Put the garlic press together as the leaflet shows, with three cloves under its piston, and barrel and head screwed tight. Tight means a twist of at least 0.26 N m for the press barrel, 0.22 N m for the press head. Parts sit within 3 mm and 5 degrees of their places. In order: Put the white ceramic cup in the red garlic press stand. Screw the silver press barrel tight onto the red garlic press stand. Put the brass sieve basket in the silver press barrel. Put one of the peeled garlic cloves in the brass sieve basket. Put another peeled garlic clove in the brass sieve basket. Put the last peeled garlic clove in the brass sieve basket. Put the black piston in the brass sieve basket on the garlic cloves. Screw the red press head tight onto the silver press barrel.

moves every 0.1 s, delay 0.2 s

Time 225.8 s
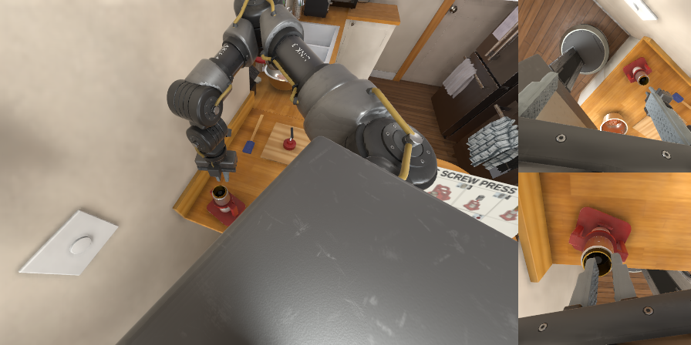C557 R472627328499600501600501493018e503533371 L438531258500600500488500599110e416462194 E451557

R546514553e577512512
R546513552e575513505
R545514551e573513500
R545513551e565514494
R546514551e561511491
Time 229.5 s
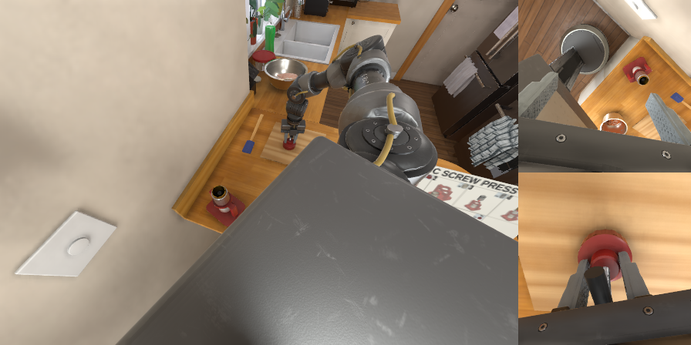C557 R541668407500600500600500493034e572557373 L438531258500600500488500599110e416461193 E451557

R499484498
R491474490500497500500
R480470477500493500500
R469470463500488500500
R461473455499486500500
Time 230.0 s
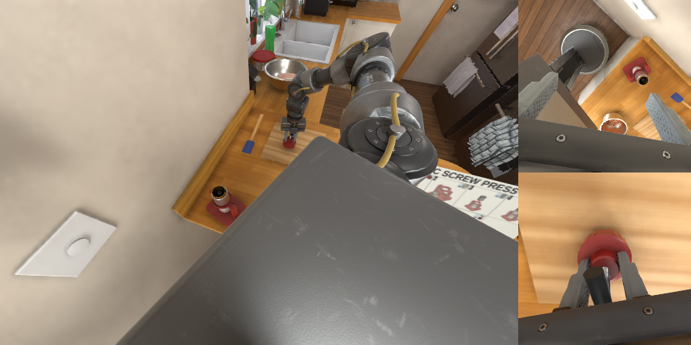C557 R540663405500600500600500494033e574555372 L438531258500600500488500599110e416461193 E451557

R457475451499484500500
R456476451499484500500e481491508
R456477450500483500500e473490510
R456477450499484500500e466490510
R456476449499483500500e459490511
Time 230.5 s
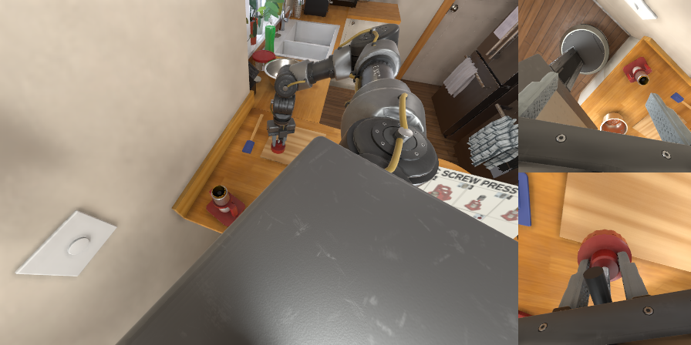C557 R521650384500600500598500519033e573550373 L438531258500600500488500599110e416461193 E451557

R456476449499484500500e450488510
R456476449500484500500e443488508
R455476449500484500500e436486505
R455476449499483500500e431480500
R455476450499483500500e424471492
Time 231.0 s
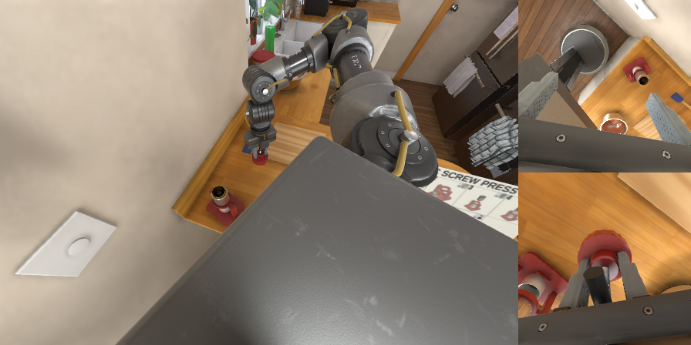C557 R499638359500600500589500545033e551544378 L438531258500600500488500599110e416461193 E451557

R457477450499484500500e426471486
R457477450500484500500e428475481
R458480451500484500500e432481476
R461488454499485500500e439488474
R470500465499489500500
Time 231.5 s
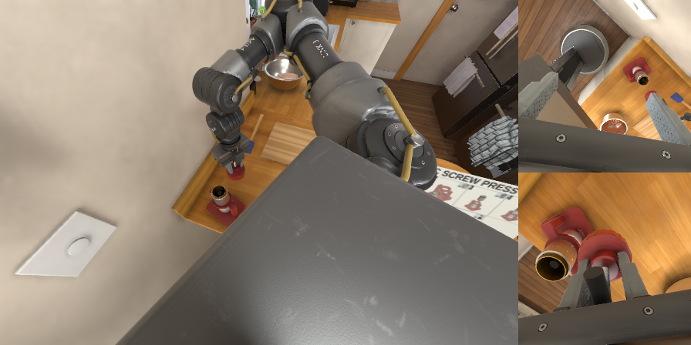C557 R477626334500600500573500569033e515532374 L438531258500600500488500599110e416461193 E451557

R482511479499493500500
R493515492
hold
hold
R501499500
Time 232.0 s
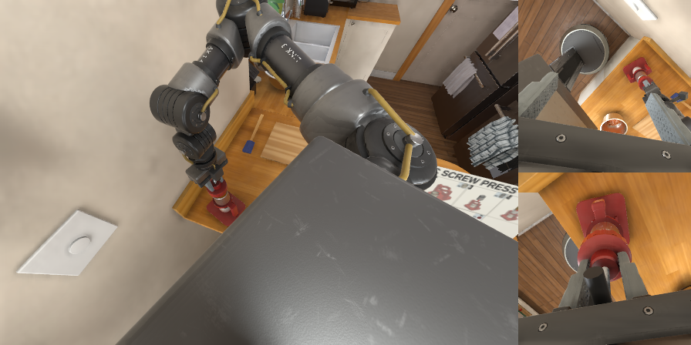C557 R465627319500600500560500580033e494532366 L438531258500600500488500599110e417461194 E451557

hold
hold
hold
R500507500501500500500
R501513500501499500500
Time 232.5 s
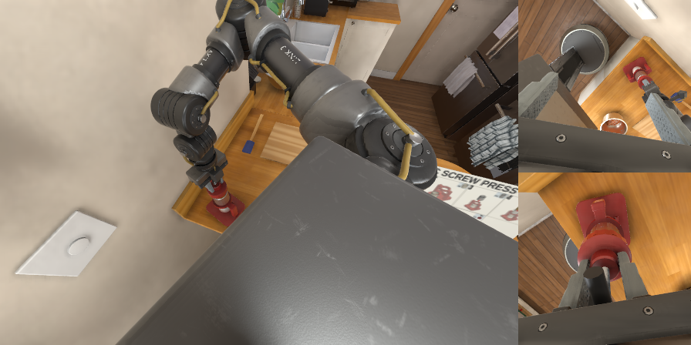C557 R464628319500600500560500580033e494533366 L438531258500600500488500599110e416461193 E451557

R501515499
R500511499500504500500
R500506499500524500500
R501502500501547501500
R500500499501560501500e500499501
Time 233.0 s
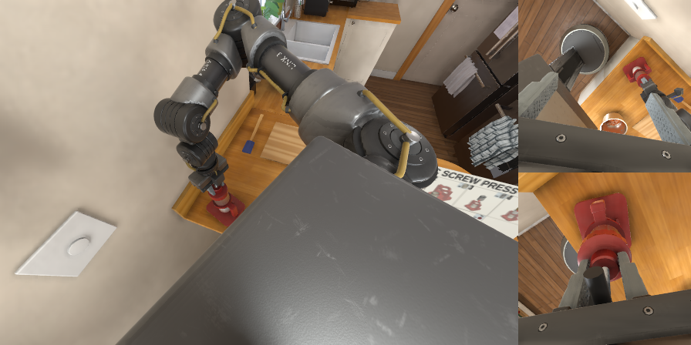C557 R464633319500600500561500579033e492538365 L438531258500600500488500599110e416461193 E451557

R500500499500562501500
R500500499500562500500
R500500499500563501500
R500500499500563501500e501500501
R500500499501562501500
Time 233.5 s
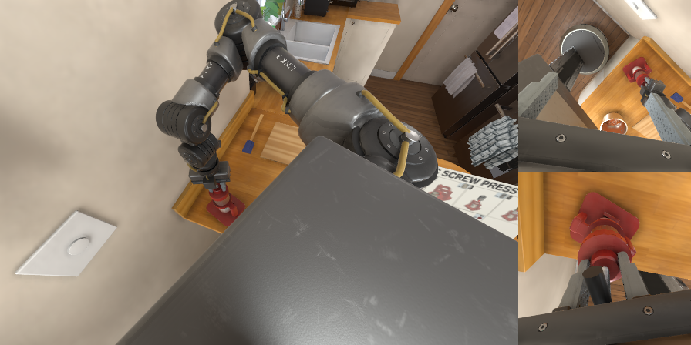C557 R465634319500600500600500497033e492539365 L438531258500600500488500599110e416461193 E451557

R500500499501563501500
R499500499501563501500
R499500499500563501500e501501501
R499500499500558501500
R499500499501538501500
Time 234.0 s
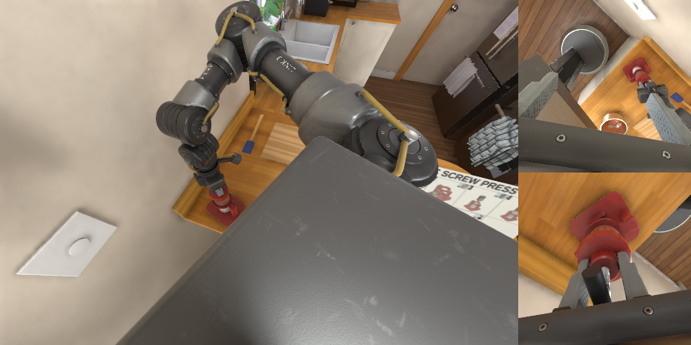C557 R465634319500600501543500409033e492540365 L438531258500600500488500599110e416461193 E451557

hold
hold
R499500499500500500500
hold
hold
R500500499500500500540
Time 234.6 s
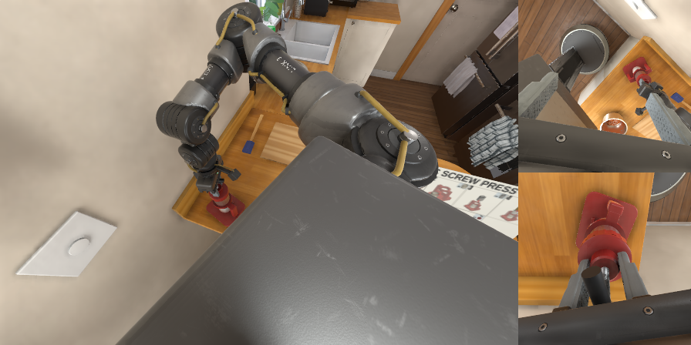C557 R465634319500600500488500401033e492540366 L438531258500600500488500599110e416461193 E451557

R500500499500500500540
R499500499500500500540
R500500499500499500540
hold
hold
R500500501
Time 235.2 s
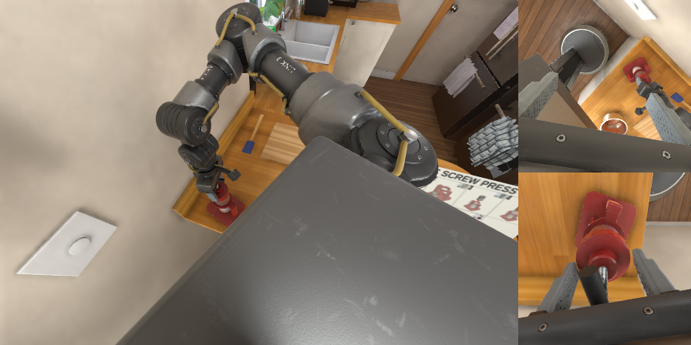C557 R465634319500600500488500401067e492541366 L438531258500600500488500599110e416461193 E451557

hold
R500499500500488500500
R500498500500466500500
R500498500500449500500e500495500
R500499500500443500500
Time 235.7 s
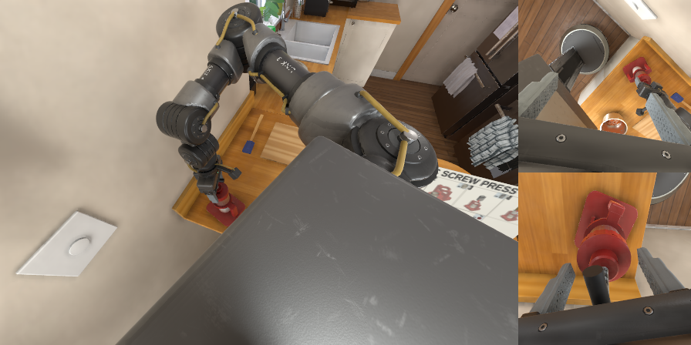C557 R465634319500600500500500400078e493541366 L438531258500600500488500599110e416461193 E451557

R500500500500441500500
R500501500500441500500
R500501500500442500500e499497499
R500501500500442500500
R500500499500442499500
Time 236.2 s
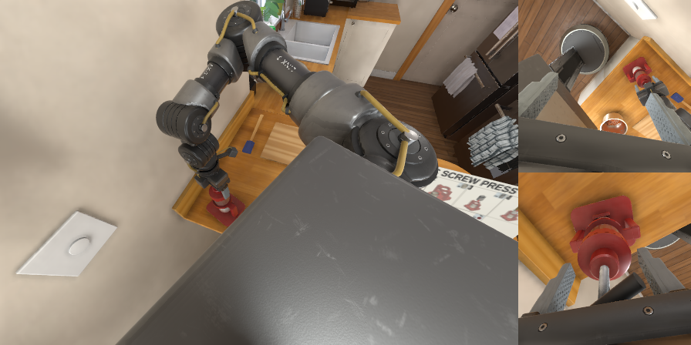C557 R465634319500600500584500445078e493540366 L438531258500600500488500599110e416461193 E451557

R500500499500442499500
R500501500500441500500
R500501500500441500500e500497501
R500501500500441500500
R500500500500442500500
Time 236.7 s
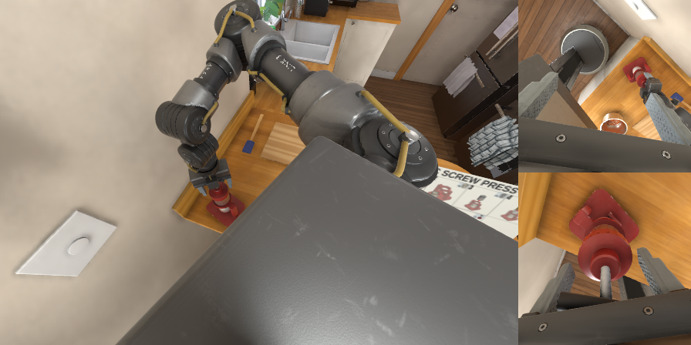C557 R465634319500600501590500543078e492539365 L438531258500600500488500599110e416461193 E451557

R500501500500442499500
R500500500500442499500e499498499
R500501500499442500500
R500500500499442500500
R500500500500441500500e498497498
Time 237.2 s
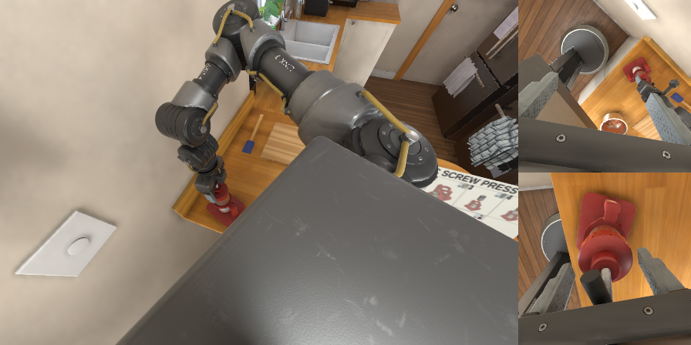C557 R465634319500600501521499598078e491539365 L438531258500600500488500599110e416461193 E451557

R500501500500441500500
R500501500500441500500
R500501500500442499500
R500501500500442499500e499499500
R500503500499441499500
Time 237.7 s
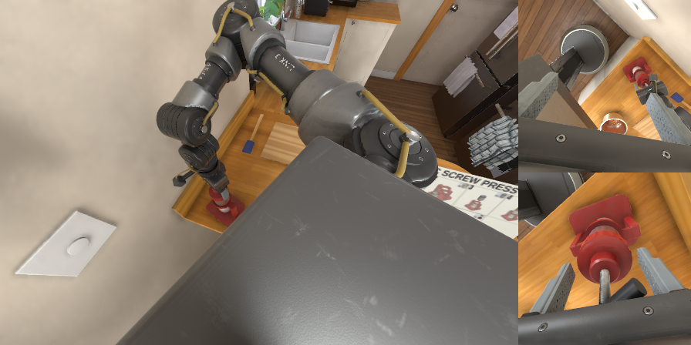C557 R465634319500600501421499561078e492538365 L438531258500600500488500599110e416461193 E451557

R500503500499442500500
R501502500500442500500e499499499
R500501500500454500481
R500500500500476500500
hold
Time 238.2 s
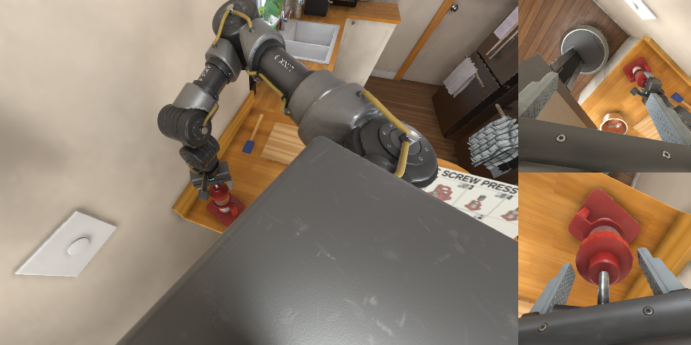C557 R465636319500600501406500466078e491538365 L438531258500600500488500599110e416461193 E451557

R500499499500499500500
hold
hold
R499500499500513500500
R499500499500535500490
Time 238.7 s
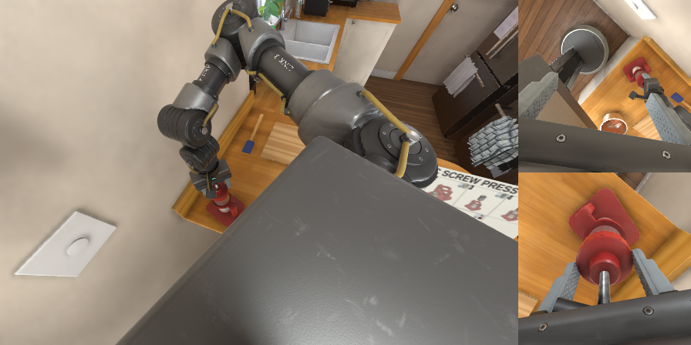C557 R465636319500600501411500454066e491538364 L438531258500600500488500599110e416461193 E451557

R499500499500553501500e500500500
R499500499500559501500
R499500499500561501500
R499500499500561501500
R499500499501561501500
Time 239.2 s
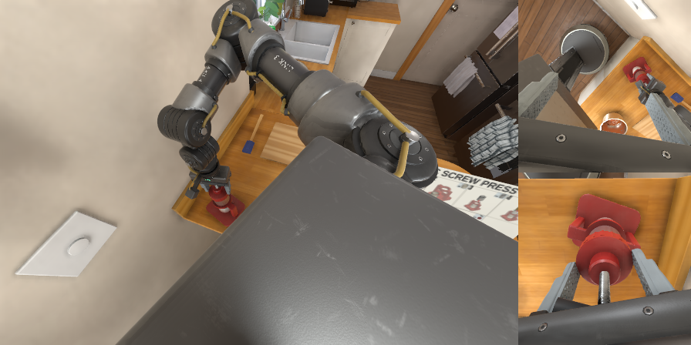C557 R465636319500600500403500523066e491538364 L438531258500600500488500599110e416461193 E451557

R499500499501560501500e499499500
R499500499501561501500
R499500499501560501500
R499500499501561501500
R499500499501560501500e499500499
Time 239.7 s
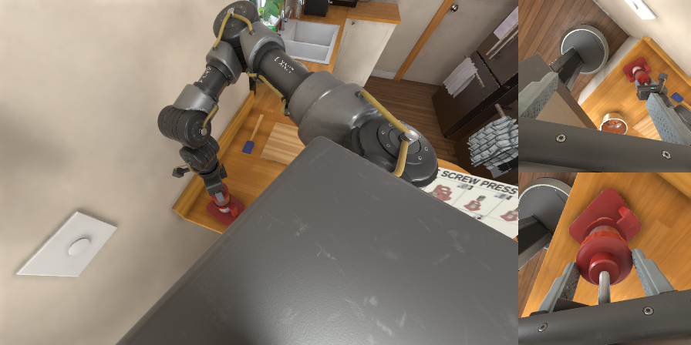C557 R465637319501600500472500596066e491540365 L438531258500600500488500599110e416461193 E451557

R499500499501561501500
R499500499501560500500
R499500499501560500500
R499500499501559500500
R499500499501560500500e496499497
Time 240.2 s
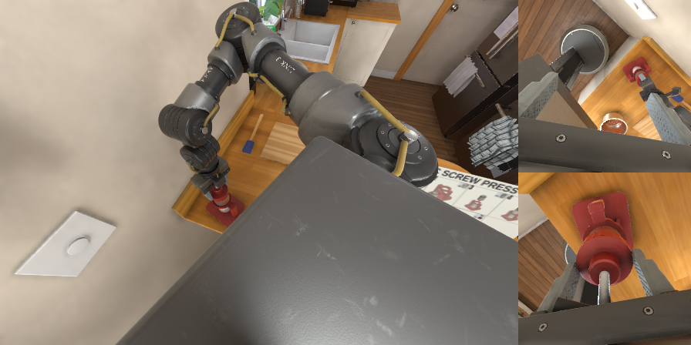C557 R465636319500600500569500572066e492540365 L438530258500600500488500599110e416461193 E451557

R499500499501560500500
R499500499500560500500
R499500499500560500500
R499500499500560500500
R499500499500560500500e500499501
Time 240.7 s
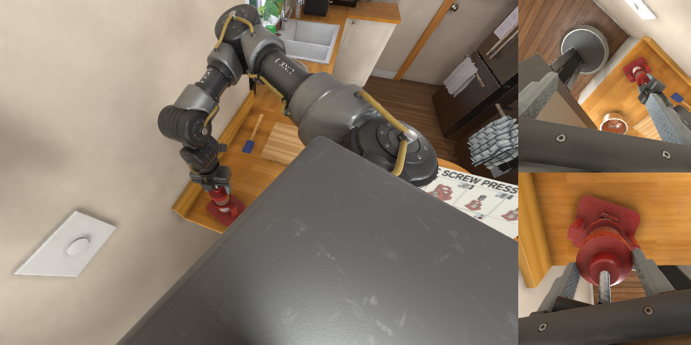C557 R465636319500600501597500476066e492541365 L438530258500600500488500599110e416461193 E451557

R499500499500561501500
R499500499500560501500
R499500499500547501500
R499500499500526501500
hold
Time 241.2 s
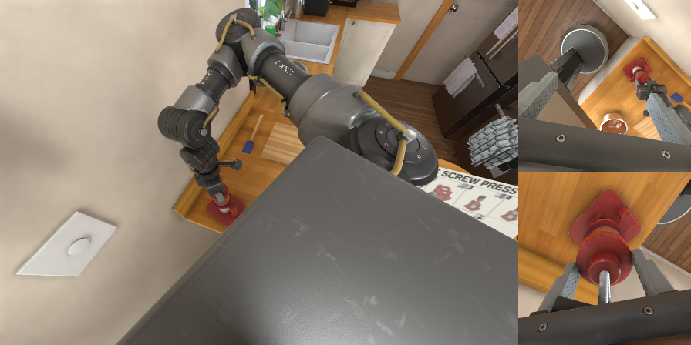C557 R465637319500600500538500407066e492543365 L438531258500600500488500599110e416461193 E451557

hold
hold
R499499499500499500514
R499499499500499500512
hold
hold
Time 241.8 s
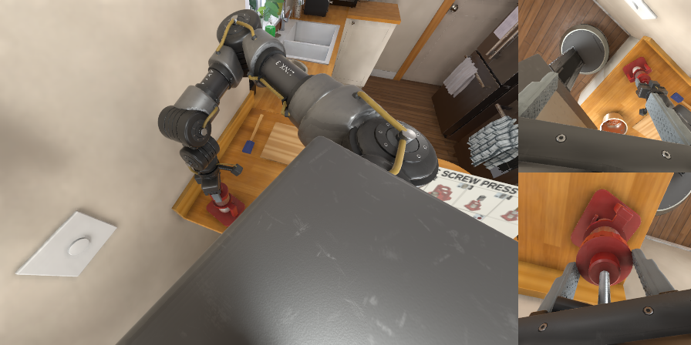C557 R465637319500600500516500401068e492543366 L438531258500600500488500599110e416461193 E451557

R501499500500487500500
R501498501500465500500e500494500
R501498501500447500500
R500499500500440500500
R500500499500439500500
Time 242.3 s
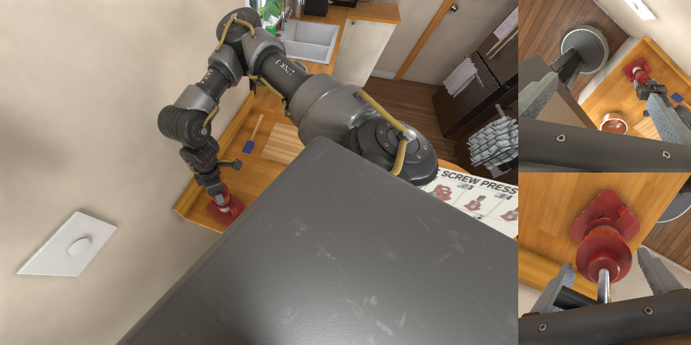C557 R465636319500600500545500411078e492543366 L438531258500600500488500599110e416462193 E451557

R500500500500439500500
R500500500500439500500e500496500
R500500500500439499500
R500499500500439499500
R500499500500439500500
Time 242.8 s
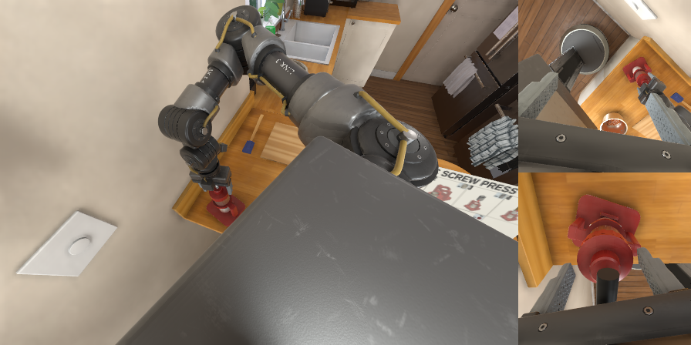C557 R465636319500600500599500485078e492542366 L438531258500600500488500599110e416462193 E451557

R500500500500439500500e500498500
R500500500500439500500
R500500500500439500500
R500500500500439499500e499496500
R500500500500439499500
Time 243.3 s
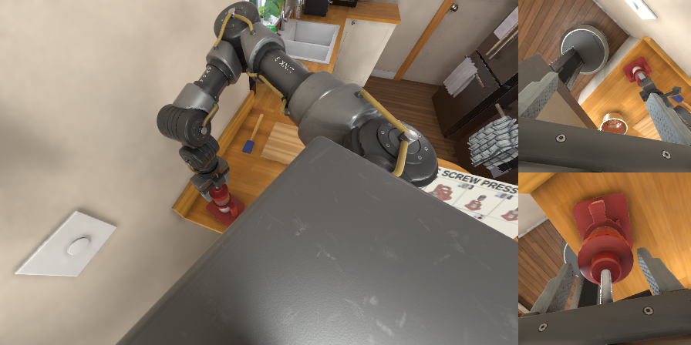C557 R465635319500600501552500585078e492540365 L438531258500600500488500599110e416461193 E451557

R500500500500439500500
R501500499499439500500
R501500500499439499500e501497501
R500500500500440499500
R499500500500439500500
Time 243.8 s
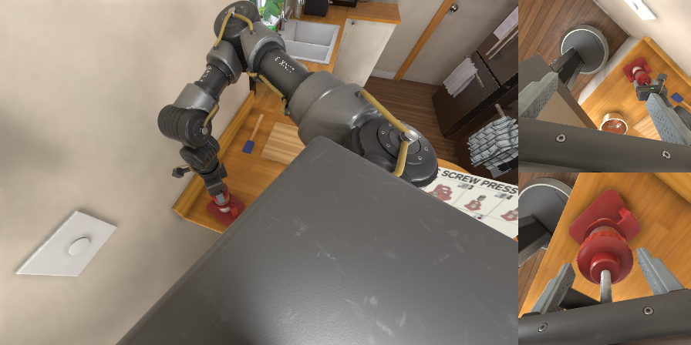C557 R465636319500600501460499591078e492540365 L438531258500600500488500599110e416461193 E451557

R500501499500439500500
R500502500500439500500e500498500
R500502500500439499500
R500501500500439499500
R500500500500452500481
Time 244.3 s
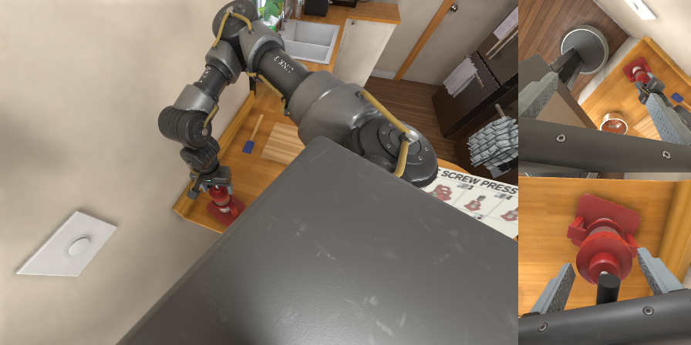C557 R465636319500600501400500499078e491539365 L438531258500600500488500599110e416461193 E451557

R500500500500475500500
R500500500500492500500
hold
R499500500500513500500
R499500500500536500500
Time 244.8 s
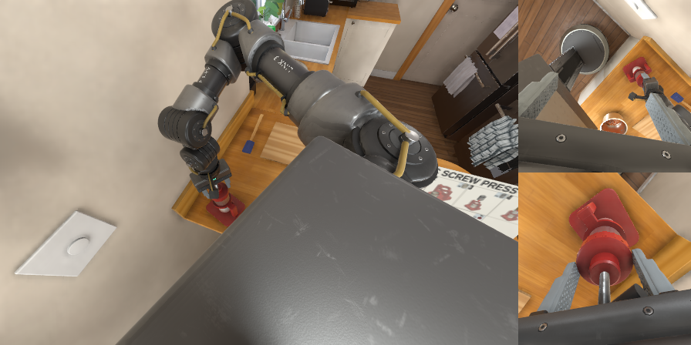C557 R465636319500600501415500447066e491539364 L438531258500600500488500599110e416461193 E451557

R499500500500554501490e501499501
R499500500500561501500
R499500500500563501500
R499500500500563501500
R500500500501562501500e500502500
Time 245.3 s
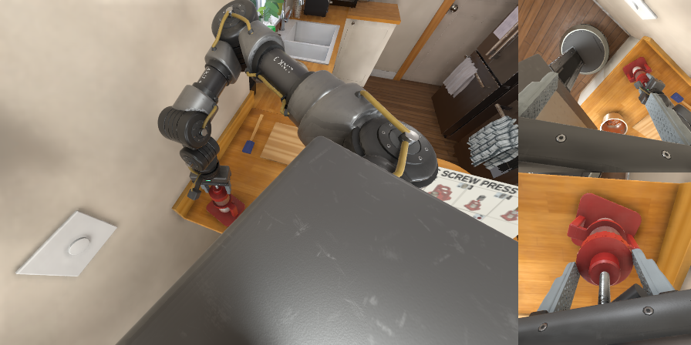C557 R465637319500600500402500518066e491539365 L438531258500600500488500599110e416461193 E451557

R500500500501561501500
R500501500501561501500
R500501499501562501500e498501498
R500501499501562501500
R500501499501562501500
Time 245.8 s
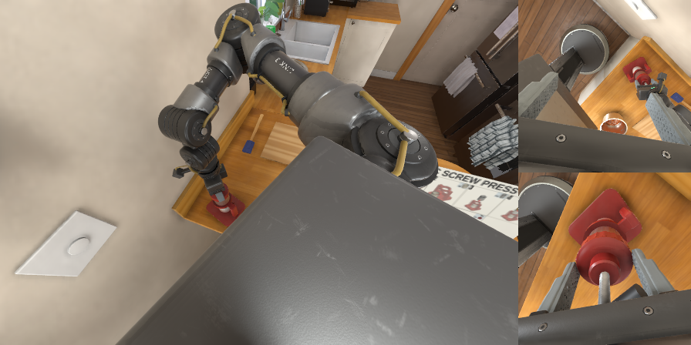C557 R465637319500600500470500595066e492541365 L438531258500600500488500599110e416461193 E451557

R500501499501562500500
R500501499501562500500e497501499
R500501499501561500500
R500501499501562500500
R500501499500562499500
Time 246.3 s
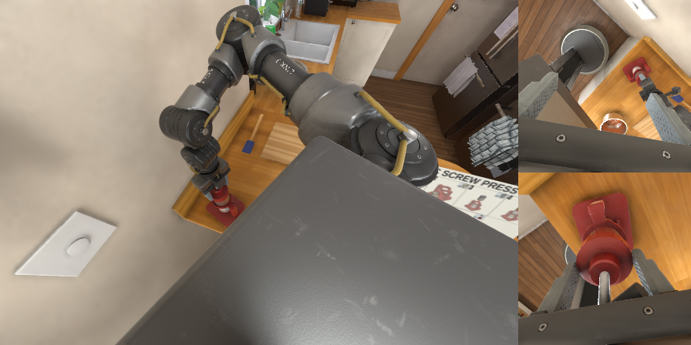C557 R465637319499600500570500572066e492542366 L438531258500600500488500599110e416462193 E451557

R500501499500562500500e498501498
R500501499500562500500
R499502499500562500500
R499502499500562500500
R499502499500562501500e499502499
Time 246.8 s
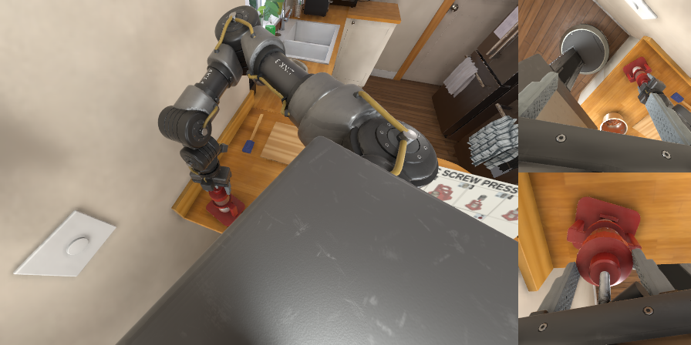C557 R465636319500600501596500472066e492542365 L438530258500600500488500599110e416461193 E451557

R499502499500557501500
R499502499500549501500e498491499
R499502499500535501500
R499502499500518501500
R499502499500506500500
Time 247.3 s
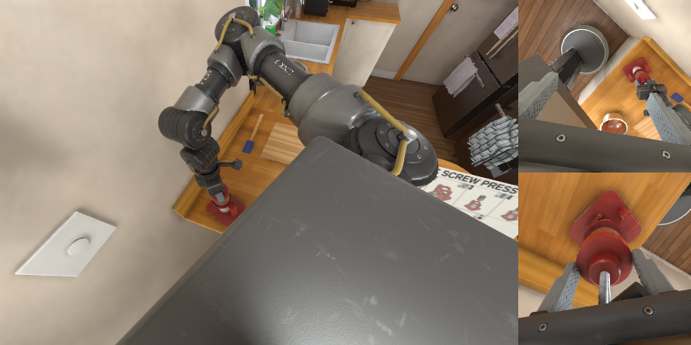C557 R465637319500600500533500406066e492542365 L438531258500600500488500599110e416462193 E451557

hold
hold
R499501499500502500518
hold
hold
